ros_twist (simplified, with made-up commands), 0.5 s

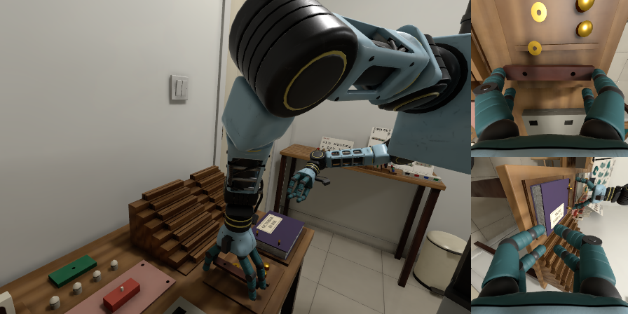R 407 33 90, -25 85 -47, -13 45 88, 12, tips 18 -14 131, 19 14 131, -19 14 131, -19 -14 131. L 241 418 39, 0 0 -100, -92 -39 0, 112, tips 18 69 129, 19 -71 128, -19 -66 130, -19 64 131. Base. Camera -101 684 454, 78 -56 -28, -56 -83 8

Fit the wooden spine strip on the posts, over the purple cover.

right_twist: {linear: {x: 0.000, y: 0.000, z: 0.000}, angular: {x: 0.00, y: 0.00, z: 0.00}}
right_gripper: {position: 0.012}
right_thumb: {thumb_x: 0.000, thumb_y: 0.000, thumb_z: 0.000}
right_index: {index_x: 0.000, index_y: 0.000, index_z: 0.000}
right_middle: {middle_x: 0.000, middle_y: 0.000, middle_z: 0.000}
right_ring: {ring_x: 0.000, ring_y: 0.000, ring_z: 0.000}
left_twist: {linear: {x: 0.045, y: -0.146, z: 0.050}, angular: {x: 0.00, y: 0.00, z: 0.04}}
left_gripper: {position: 0.110}
left_thumb: {thumb_x: 0.000, thumb_y: 0.000, thumb_z: 0.000}
left_index: {index_x: 0.000, index_y: 0.000, index_z: 0.000}
left_middle: {middle_x: 0.000, middle_y: 0.000, middle_z: 0.000}
left_ring: {ring_x: 0.000, ring_y: 0.000, ring_z: 0.000}
cmd_vel: {linear: {x: 0.000, y: 0.000}, angular: {z: 0.000}}
